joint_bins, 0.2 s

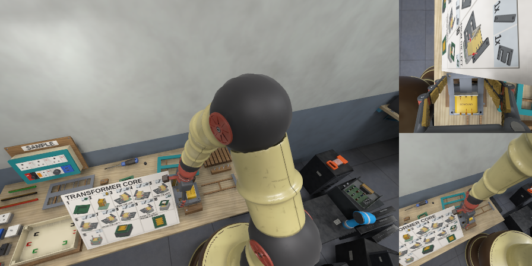R joints -21 12 15 132 44 21 65, 373 206 874, -2 26 -96, 100 7 0, 96. Torso joints 186. Base. Camera 52 176 1674, 64 -15 -75, -22 -97 0

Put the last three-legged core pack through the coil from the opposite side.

124 132 123 129 113 126 146 176 128 128 128 128
